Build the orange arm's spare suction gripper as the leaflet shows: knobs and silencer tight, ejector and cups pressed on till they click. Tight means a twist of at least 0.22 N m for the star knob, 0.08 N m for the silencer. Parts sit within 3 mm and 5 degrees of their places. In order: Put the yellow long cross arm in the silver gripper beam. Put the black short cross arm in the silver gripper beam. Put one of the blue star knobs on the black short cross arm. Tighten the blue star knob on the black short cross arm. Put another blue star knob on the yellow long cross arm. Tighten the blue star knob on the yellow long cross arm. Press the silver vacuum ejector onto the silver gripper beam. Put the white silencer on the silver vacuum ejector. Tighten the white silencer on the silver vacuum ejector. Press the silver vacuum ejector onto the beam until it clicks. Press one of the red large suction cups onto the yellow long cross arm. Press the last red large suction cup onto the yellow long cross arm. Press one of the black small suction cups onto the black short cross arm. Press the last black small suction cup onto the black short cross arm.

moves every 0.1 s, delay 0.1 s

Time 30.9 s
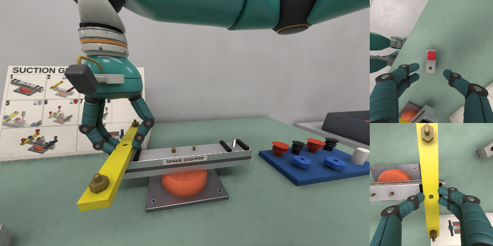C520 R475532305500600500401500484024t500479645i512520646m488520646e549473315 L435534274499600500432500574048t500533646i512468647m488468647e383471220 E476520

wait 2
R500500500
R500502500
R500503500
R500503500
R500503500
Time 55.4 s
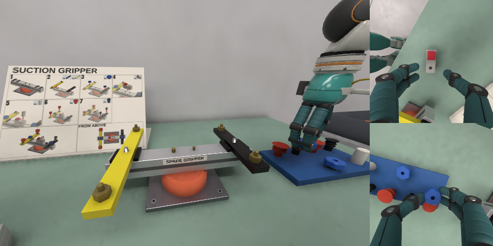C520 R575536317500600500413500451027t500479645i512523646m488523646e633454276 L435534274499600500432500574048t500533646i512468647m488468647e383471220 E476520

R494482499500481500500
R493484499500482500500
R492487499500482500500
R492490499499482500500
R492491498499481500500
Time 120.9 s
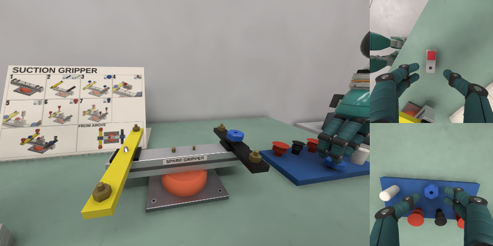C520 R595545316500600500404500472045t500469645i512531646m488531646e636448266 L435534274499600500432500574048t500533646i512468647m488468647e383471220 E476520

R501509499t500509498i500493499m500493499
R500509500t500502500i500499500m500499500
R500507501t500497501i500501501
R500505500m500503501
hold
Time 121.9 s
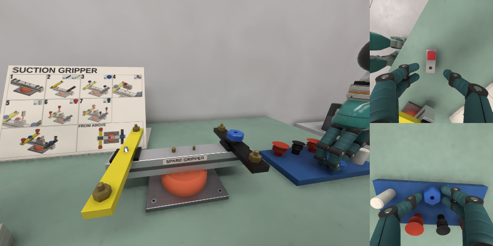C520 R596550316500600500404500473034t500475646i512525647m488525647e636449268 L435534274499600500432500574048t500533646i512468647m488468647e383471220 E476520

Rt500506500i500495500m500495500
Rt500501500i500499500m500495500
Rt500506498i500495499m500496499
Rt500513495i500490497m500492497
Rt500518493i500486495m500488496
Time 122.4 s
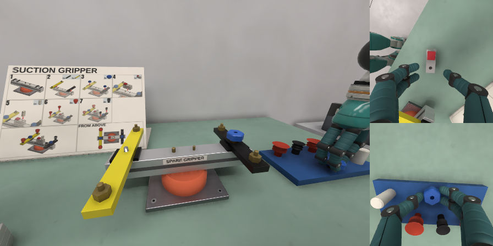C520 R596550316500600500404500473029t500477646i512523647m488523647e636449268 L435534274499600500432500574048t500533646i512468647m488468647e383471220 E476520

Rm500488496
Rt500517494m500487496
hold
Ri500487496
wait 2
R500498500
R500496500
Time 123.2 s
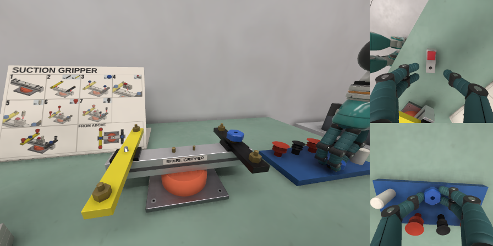C520 R596550316500600500404500473027t500478645i512522647m488523647e636449268 L435534274499600500432500574048t500533646i512468647m488468647e383471220 E476520

R500493500
R500490499
R499485500500497500500
R499481500500494500500
R496478499499490500500
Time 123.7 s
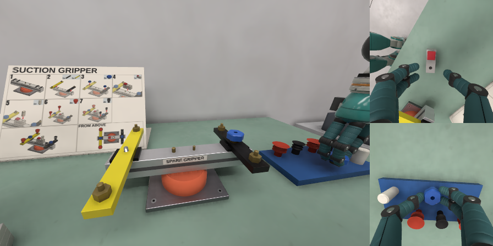C520 R596545316500600501404500471027t500478645i512522647m488523647e636447266 L435534274499600500432500574048t500533646i512468647m488468647e383471220 E476520

R493478499499487500500
R487479498500485500500e501500497
R481479497500483500500e501503500
R476481496500482500500
R473484495499482500500
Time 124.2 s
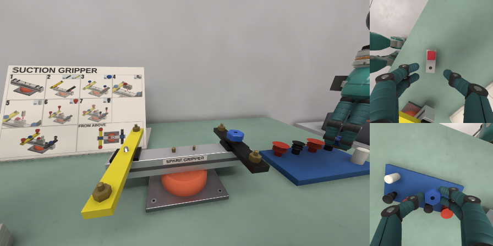C520 R590533315500600500414500448027t500478645i512522647m488523647e636446263 L435534274499600500432500574048t500533646i512468647m488468647e383471220 E476520

R473485495500482500500
R475486496500482500500
R476486496500482500500
R476487497500482500500
R476487496500482500500
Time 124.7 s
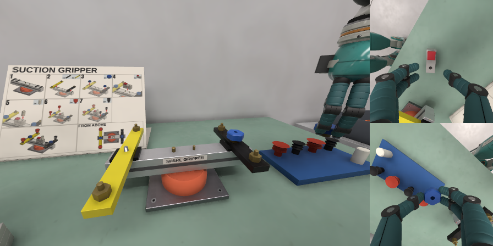C520 R575524312500600500439501421027t500478645i512522647m488523647e634449271 L435534274499600500432500574048t500533646i512468647m488468647e383471220 E476520

R475487496499482500500
R475488496499482500500
R474490496500482500500
R473492496500481501500
R472495497500482501500
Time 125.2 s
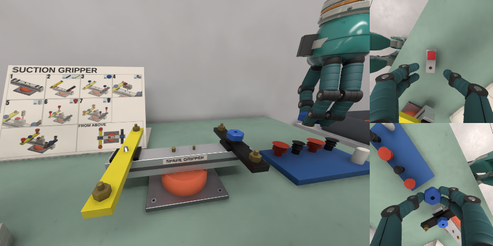C520 R563518310501600500466500406027t500478645i512522647m488523647e630452280 L435534274499600500432500574048t500533646i512468647m488468647e383471220 E476520

R472497498500483500500
R471499499500482500500
R470501499500482500500e477508526
R469501500500482500500
R469500499500482500500
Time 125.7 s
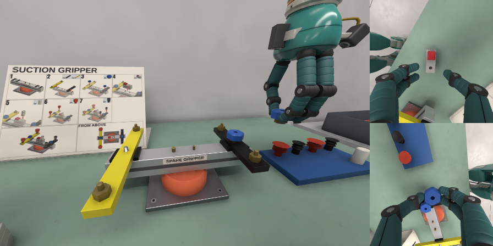C520 R547517309500600500500500400027t500478645i512522647m488523647e620457293 L435534274499600500432500574048t500533646i512468647m488468647e383471220 E476520

R469501498500482500500
R470499499500482500500
R470500499500482501500
R470501499500483501500
R469500498500482500500
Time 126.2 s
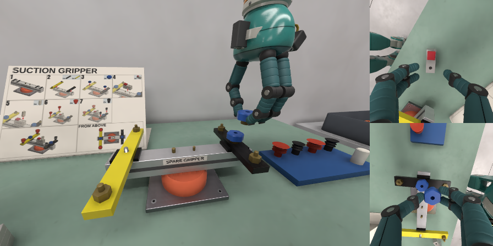C520 R529517308500600500536500407027t500478645i512522647m488523647e602463307 L435534274499600500432500574048t500533646i512468647m488468647e383471220 E476520

R470500499500482500500
R470501499500482500500
R470500499501482500500
R470500499501482501500e470501509
R470500499500482501500
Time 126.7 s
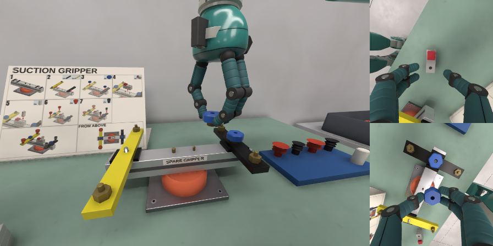C520 R513518308501600500565500424027t500478645i512522647m488523647e585466314 L435534274499600500432500574048t500533646i512468647m488468647e383471220 E476520

R470499499500482500500
R470499499500482500500
R469500499500482500500
R467501499500482501500
R466502499501482501500
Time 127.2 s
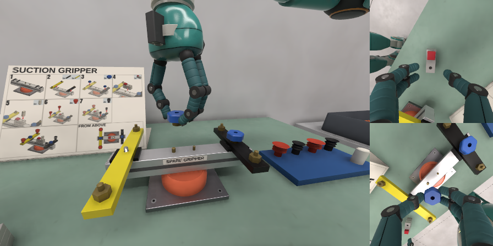C520 R498517307501600500585500448027t500478645i512522647m488523647e571467316 L435534274499600500432500574048t500533646i512468647m488468647e383471220 E476520

R468506499501482500500
R470509498500482500500
R473513498500482501500
R476517497500483501500
R480517497500486500500
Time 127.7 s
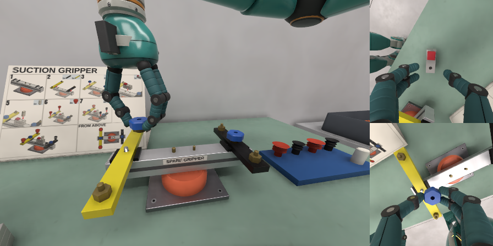C520 R481521306500600500598500479027t500478645i512522647m488523647e555470316 L435534274499600500432500574048t500533646i512468647m488468647e383471220 E476520

R485513498500490500500
R492507499501495501500
hold
R500500500500500500500
R500500500
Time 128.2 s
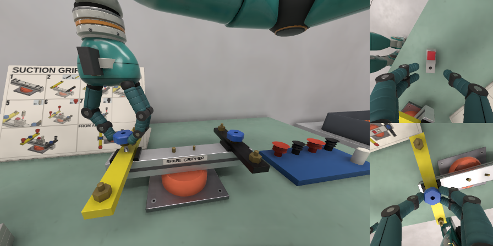C520 R474527306500600501600500495027t500478645i512522647m488523647e548473315 L435534274499600500432500574048t500533646i512468647m488468647e383471220 E476520

hold
hold
R500500500
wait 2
R500501501
R500503501
R500503500
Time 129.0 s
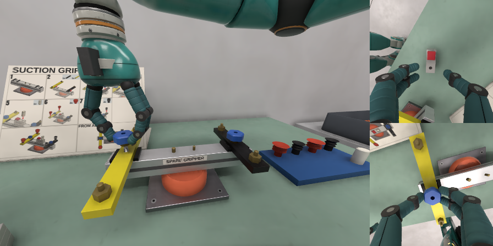C520 R474527306500600500600500495027t500478645i512522647m488523647e548474315 L435534274499600500432500574048t500533646i512468647m488468647e383471220 E476520

R500502500
R500502500
R500503500e500498500
R500503500
R500502500
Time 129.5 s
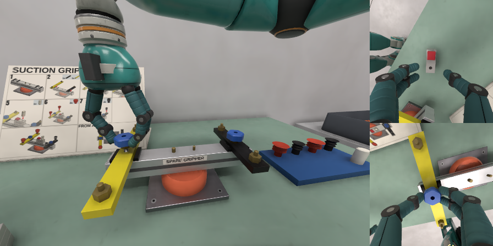C520 R474529306500600500600500495027t500478645i512522647m488523646e548474315 L435534274499600500432500574048t500533646i512468647m488468647e383471220 E476520

R500502500
R500502500
R500502500
R500502500
hold
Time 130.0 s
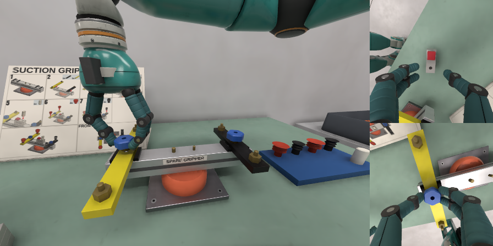C520 R474530306500600501600500495027t500478645i512522647m488523646e548474315 L435534274499600500432500574048t500533646i512468647m488468647e383471220 E476520

hold
Rt500514495i500488496
Rt500513496m500488497
Ri500489497m500489497
R500502500500501500500t500512496i500490497
R500502500500509500500m500490497
R500502501500520500500t500512497
R500502501500533500500
R500502501500542500500t500511497i500491498
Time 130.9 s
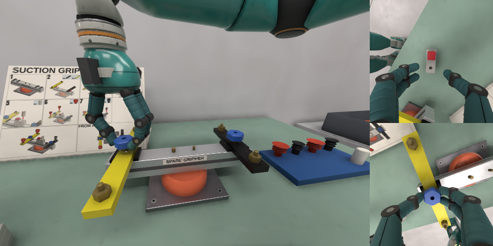C520 R474530306500600500598500481028t500478645i512522646m488523646e548474315 L435534274499600500432500574048t500533646i512468647m488468647e383471220 E476520

R500502501500546500500
R500502501500548500500e501499500
R500502501500548500500m500490497
R500502500500547500500
R500502500500547500500
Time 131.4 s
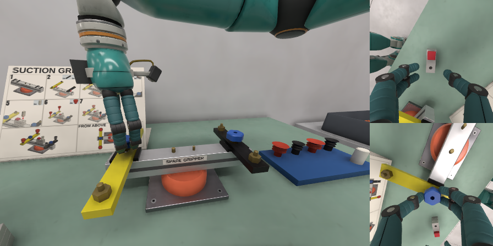C520 R474530306500600500552500415028t500478646i512522647m488523646e548474315 L435534274499600500432500574048t500533646i512468647m488468647e383471220 E476520

R500502500500547500500
R500502500500548500500
R500501500500548500500e501499501
R500501500500547500500
R500501500500547500500
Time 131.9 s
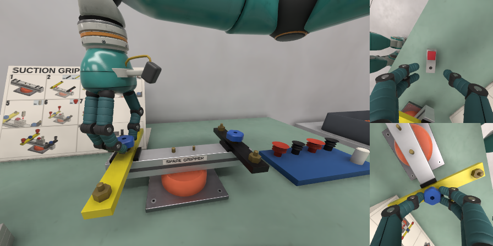C520 R475530306500600500468500405028t500478646i512522647m488523646e549475315 L435534274499600500432500574048t500533646i512468647m488468647e383471220 E476520

R500501500500548500500
R500501500500548500500
R500501500500547500500e500499500
R499501500500547500500
R499501500500547500500
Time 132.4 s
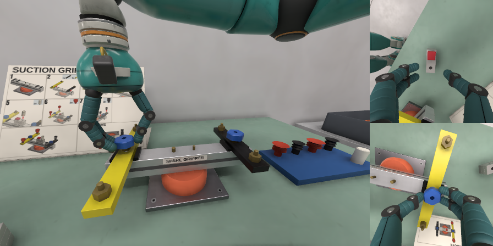C520 R475529306500600500407500464028t500477646i512522647m488522646e549475315 L435534274499600500432500574048t500533646i512468647m488468647e383471220 E476520

R500501500500547500500
R500501500500547500500
R500501500500547500500e501499500
R499501500500547500500
R499502501500547500500
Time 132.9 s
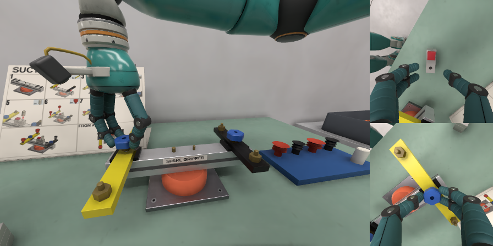C520 R475530305500600500412500548028t500477646i512522647m488522646e549475315 L435534274499600500432500574048t500533646i512468647m488468647e383471220 E476520

R499502501500547500500
R499501500500547500500
R499501500500547500500
R499501501500546500500e500498500
R500501501500547500500
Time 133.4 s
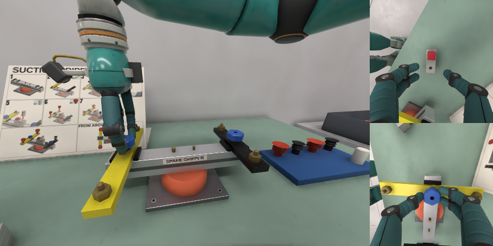C520 R475530305500600500480500598028t500477646i512522647m488522646e549476315 L435534274499600500432500574048t500533646i512468647m488468647e383471220 E476520

R500501501500546500500
R500501501500538500500
R500501501500527500500t500512496m500492498
R500501501500514500500
R500501501500505500500
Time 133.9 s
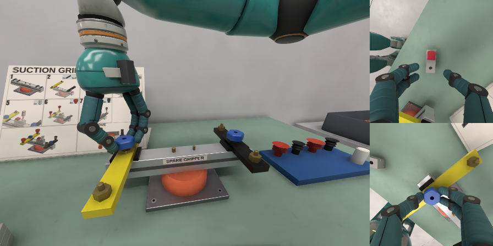C520 R474530305499600500553501585028t500477646i512522647m488522646e549476315 L435534274499600500432500574048t500533646i512468647m488468647e383471220 E476520

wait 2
Rt500509497i500494498m500494498
Rt500503499i500498499m500498499
Rt500499500i500501500m500501500
Rt500498500i500502500m500502500
Rt500497500i500504500m500504500
Rt500496500i500505500m500505500
Rt500495499i500505500
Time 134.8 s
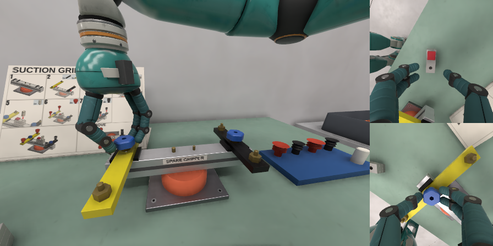C520 R474530306499600500554500584034t500473646i512524647m488525646e549476315 L435534274499600500432500574048t500533646i512468647m488468647e383471220 E476520

Rt500497499
Rt500499500
hold
R500500499500498500500
R500500499500489500500
R500500500500477500500
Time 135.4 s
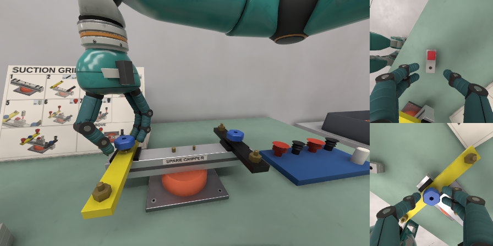C520 R474530305499600500552500586041t500470646i512529647m488528646e549476315 L435534274499600500432500574048t500533646i512468647m488468647e383471220 E476520

R500500500500463500500
R500500500500452500500
R500500500500446500500e500496500
R501500500500446500500
R501500500500446500500
